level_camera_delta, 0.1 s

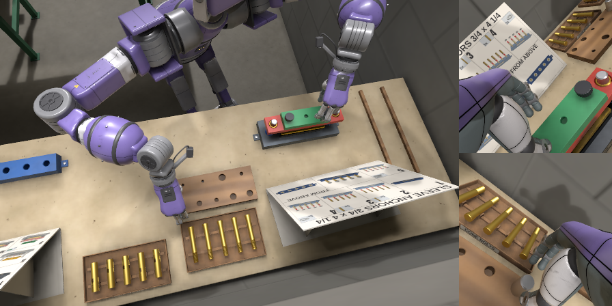R -113 839 108, 0 100 0, 24 0 -97, 41, tips 15 19 124, 24 75 125, 6 75 125, -10 40 66. L 314 749 396, 0 100 0, 14 0 99, 42, tips 16 -18 124, 24 -75 125, 6 -75 125, -10 -40 66. Base. Camera 920, 4 95 31, 100 -4 0

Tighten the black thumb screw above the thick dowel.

R500500500500500500501t500500500i500500500r500500499 L489499498500481500501t500501500i500500500m499500500r500500499 B500500500
